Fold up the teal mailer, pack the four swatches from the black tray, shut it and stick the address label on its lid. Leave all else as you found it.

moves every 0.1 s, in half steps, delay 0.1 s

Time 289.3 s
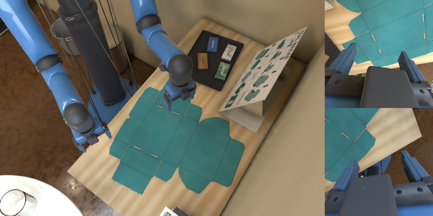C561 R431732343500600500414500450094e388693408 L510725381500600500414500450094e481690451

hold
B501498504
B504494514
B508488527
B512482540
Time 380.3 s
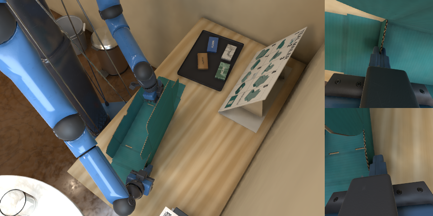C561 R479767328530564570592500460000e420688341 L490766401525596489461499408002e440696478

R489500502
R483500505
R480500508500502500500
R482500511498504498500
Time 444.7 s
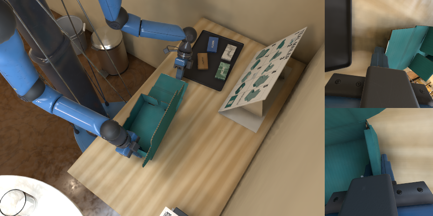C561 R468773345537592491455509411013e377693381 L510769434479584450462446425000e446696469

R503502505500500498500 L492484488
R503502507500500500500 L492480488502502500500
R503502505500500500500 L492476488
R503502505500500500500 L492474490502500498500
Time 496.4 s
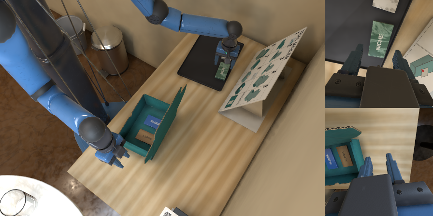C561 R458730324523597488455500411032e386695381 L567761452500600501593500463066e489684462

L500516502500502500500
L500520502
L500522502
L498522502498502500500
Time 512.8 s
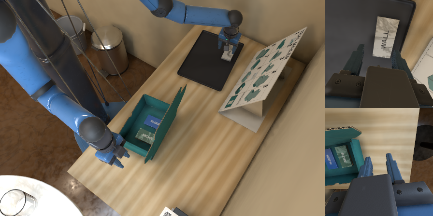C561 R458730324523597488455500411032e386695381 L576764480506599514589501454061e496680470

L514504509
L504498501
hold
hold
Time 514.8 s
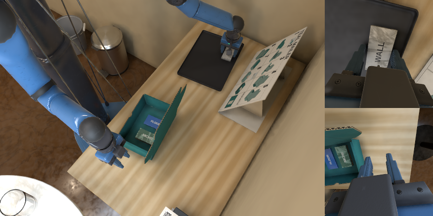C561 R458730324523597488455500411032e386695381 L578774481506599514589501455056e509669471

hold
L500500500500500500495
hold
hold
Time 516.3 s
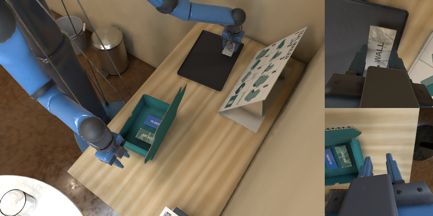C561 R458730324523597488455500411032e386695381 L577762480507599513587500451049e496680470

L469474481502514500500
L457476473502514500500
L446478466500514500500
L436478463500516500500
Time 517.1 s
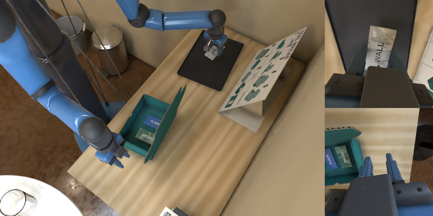C561 R458730324523597488455500411032e386695381 L551752465511599512573500431049e465694466

L415486446500518500500
L421488449500520502500
L428490455500522502500
L431492455498524502500
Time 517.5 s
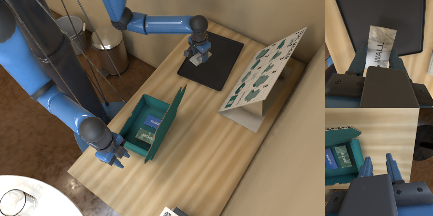C561 R458730324523597488455500411032e386695381 L534749454512599510561501421049e449696467

L436494454498528502500
L442494452500532500500
L445492450500532500500
L449492449500530500500
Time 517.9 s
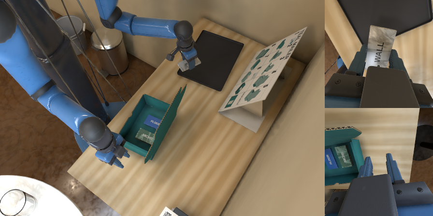C561 R458730324523597488455500411032e386695381 L520747443514599507542501409049e439696471

L452494447500532500500
L454496446498532502500
L454496444498530502500
L456498444500530502500
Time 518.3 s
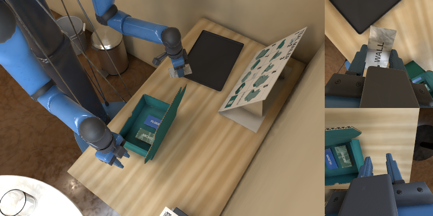C561 R458730324523597488455500411032e386695381 L510746431515599503519500402049e435696475

L456498444500532500500
L457496442498530500500
L457494442498530502500
L457498438500530502500
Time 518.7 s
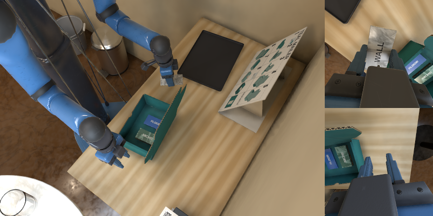C561 R458730324523597488455500411032e386695381 L500746419516599500495500400049e436695477

L460502435500528500500
L461506431500528500500
L462508427498528502500
L467510422498526502500
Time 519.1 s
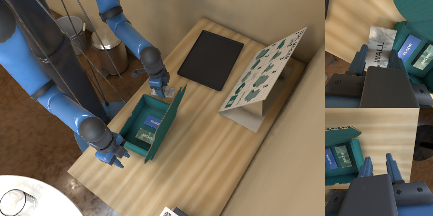C561 R458730324523597488455500411032e386695381 L491747404515599497474501404049e441696474

L470514425500524502500
L477516434500524500500
L481518443498522500500
L485528454498514502500
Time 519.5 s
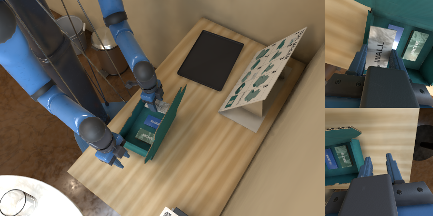C561 R458730324523597488455500411032e386695381 L485751389514599494457500410049e446696466

L487538463
L489546471500500500500
L495550476
L497548485
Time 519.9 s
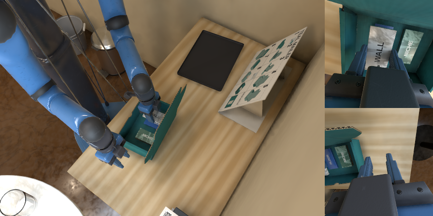C561 R458730324523597488455500411032e386695381 L483761382514599494455500411049e448696460

L499542494
L500532500
L500522502
L498516502
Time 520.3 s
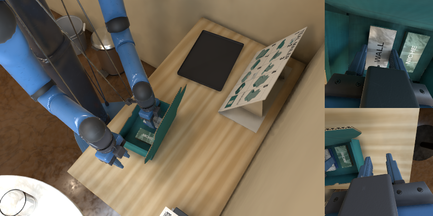C561 R458730324523597488455500411032e386695381 L483769381514599493455500411049e448696459

L498512502
L498508502
L500506502
L500504500
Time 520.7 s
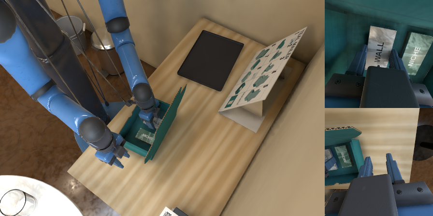C561 R458730324523597488455500411032e386695381 L483771381514599493455500411049e448696459

hold
hold
L500500500500500500515
hold
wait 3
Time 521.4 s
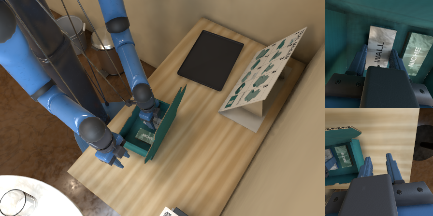C561 R458730324523597488455500411032e386695381 L483771381514599493455500411055e448696459

hold
L500500500
hold
L500488500
L500468498
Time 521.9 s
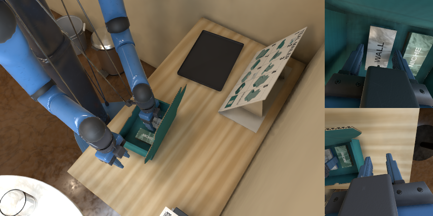C561 R458730324523597488455500411032e386695381 L483771381514599493455500411064e448696459

L502452500500504500500
L499444506500508498500
L499442516502516498500
L501440527503524496500
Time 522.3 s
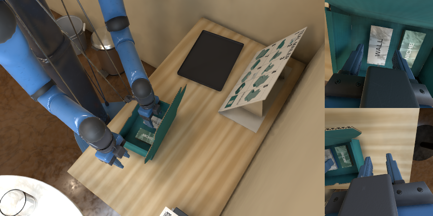C561 R458730324523597488455500411032e386695381 L483760382514599493451501413064e447696462

L504444531503528496500
L506452532505530495500
L508460530507532495500
L509464528505534495500
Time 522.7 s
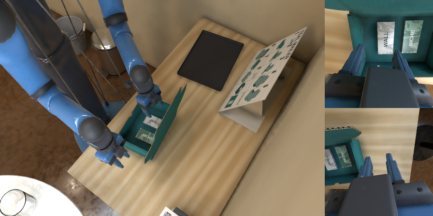C561 R458730324523597488455500411032e386695381 L484748389516598492433505426064e445696468

L508466530505534495500
L509466528507534495500
L509470526507534497500
L511474525505532497500
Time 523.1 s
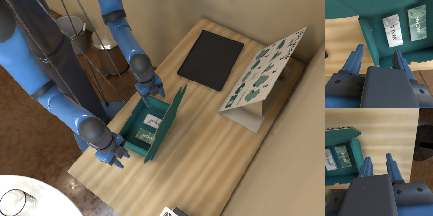C561 R458730324523597488455500411032e386695381 L486741395517598492416510446064e443696472

L512480523505532495500
L512484521505530495500
L512488519505526497500
L513490517505524497500
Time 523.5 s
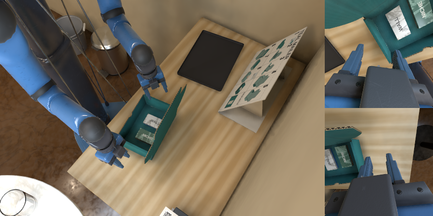C561 R458730324523597488455500411032e386695381 L488737400518598491406514468064e441696475

L511494515503522496500
L510496512503518496500
L507498507502514498500
hold
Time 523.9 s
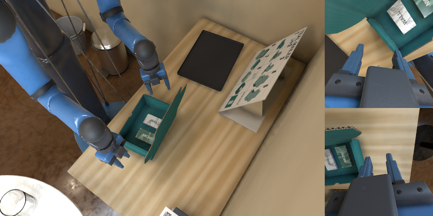C561 R458730324523597488455500411032e386695381 L491735403518598491403517483064e440696476

hold
hold
B496500500
B485500500
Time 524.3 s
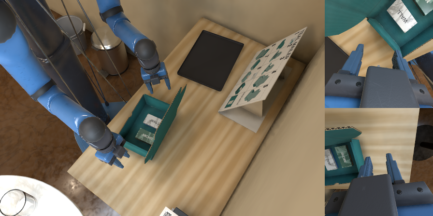C561 R458730324523597488455500411032e386695381 L491735403518598491403517485064e440696476

B470500500
B456500500
L486494507 B448500501
B446500501
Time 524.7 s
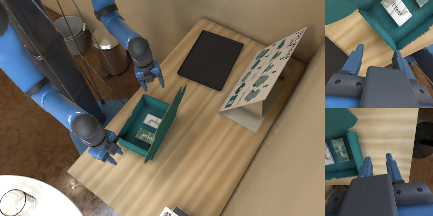C561 R446730330522597489455500411032e370695389 L478736409517598491402516485064e424696483

B450500500
B459500500
B472500501
B488500500
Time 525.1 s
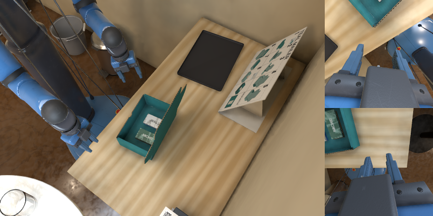C561 R425729341524596488455500411032e353695397 L458735419519598490403517485064e407696492

hold
hold
hold
hold
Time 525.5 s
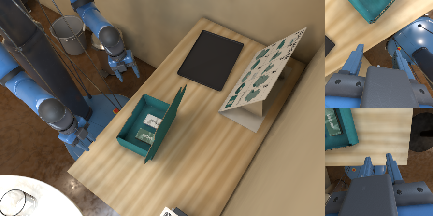C561 R426730340523597488455500411032e353695397 L458736419518598491403516485064e407696492

hold
hold
hold
hold
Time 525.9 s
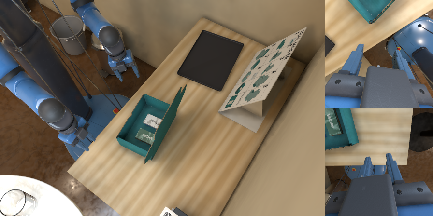C561 R424730341523597488455500411032e353695397 L457735420518598491403517485064e407696492

hold
R502498498500494502505 L510496502500504500469
R502496498498486502500 L520492504502508500500
R505496497497482504500 L525490505502508500500
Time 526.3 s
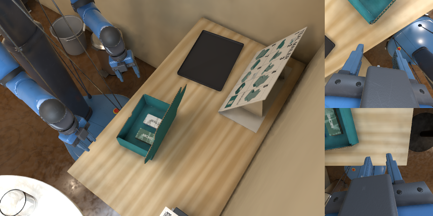C561 R426730340523597489458499409032e354695397 L459735420518598490402517487064e408696491

R507496495497480504500 L530490504502510500500
R511496496497478504505 L535490501504512501500
R513496495497476505497 L539490500504512501500
R516496493497474505500 L540490502504512501500
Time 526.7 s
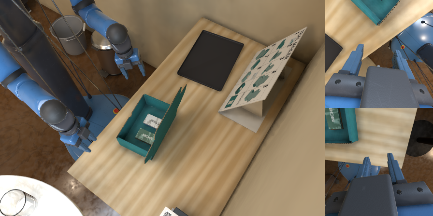C561 R427729339522597490473496404037e357696394 L466733420516598491401516495064e410696486

R518494491497474505500 L540490502504514501500
R520494492497472505500 L543490501504514501500
R522494490495470505500 L545490499504516501500
R525494489495470505500 L549488498504516501500
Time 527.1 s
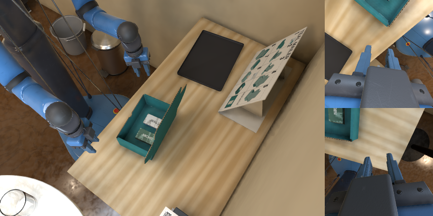C561 R432728337519598492498492400034e362696390 L477731420514599492401515508033e416696480

R528494485497468505500 L551486498504516501500
R531494486496466507500 L552488496504518501500
R533494486494466507500 L553490492504518501500
R536494485495466505500 L551490490505516503500
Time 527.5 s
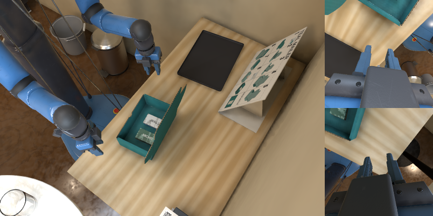C561 R438727335516598493520490403034e370696384 L487728420512599493403513520033e424695473

R536494483497466505500 L549488488505516503500
R538494483494466507500 L551490488503514505500
R538496481494466507500 L553492488503510507500
R541496478498466508500 L555492489505510507500
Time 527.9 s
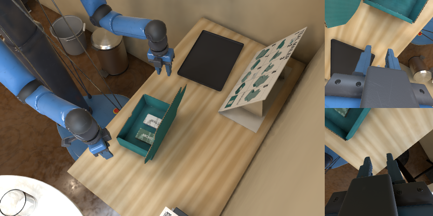C561 R446725331513599493546488412034e379694378 L498726417508600495405509531033e435691466

R544496474500466508500 L554492486505510507500
R545496470502468509500 L552492484505508507500
R548496467502468509500 L551492482505508505500
R552494464502470509500 L546494483503510505500
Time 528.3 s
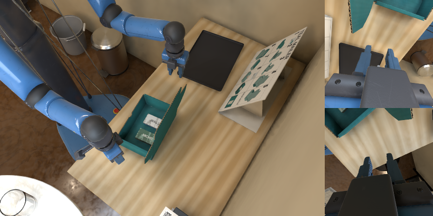C561 R457725324507600498570494429034e391690369 L512725413501600499408501539033e448684459

R552494466502470509500 L540498482503510507500
R550496475502472509500 L533498478503508507500
R546498483502474509500 L524498474503506507500
R542498494503476507500 L508506471505502507500
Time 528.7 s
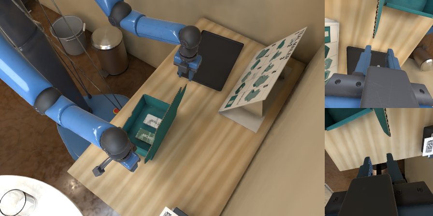C561 R467724318501600501582500443034e404682361 L519724409496600502410496544033e457677453

R540500506503478507500 L496512469505500507500
R537508520504486509500 L491514472503500505500
R531518531504496509500 L491514476
R523526537503500507500 L488516479
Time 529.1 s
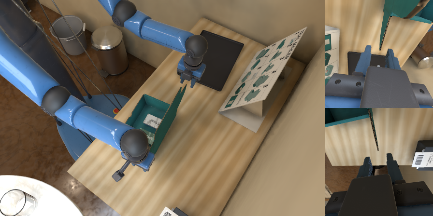C561 R476726320493600503589507455034e413677359 L518727403492600505411491545033e460673448

R515526536 L487516485
R508516522 L491508492
R501504506
hold
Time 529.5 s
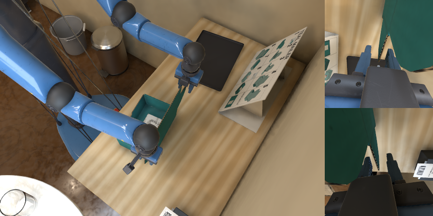C561 R479730326491600504589510455034e414677361 L517730400492600504411491545033e459673447

L500500500
hold
hold
R500498502
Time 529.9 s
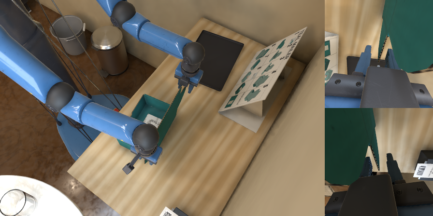C561 R479730326492600504589509455034e414677361 L517730400492600504411491545033e459673447

L500500502
hold
R498500502
hold
hold
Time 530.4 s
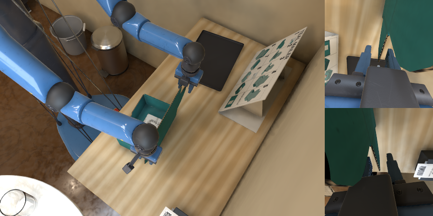C561 R479730327491600504589509455034e413677362 L517730400492600504411491545033e459673447

R500496500500500500494 L496498499500500500494
L494498499
hold
R500498500500500500494
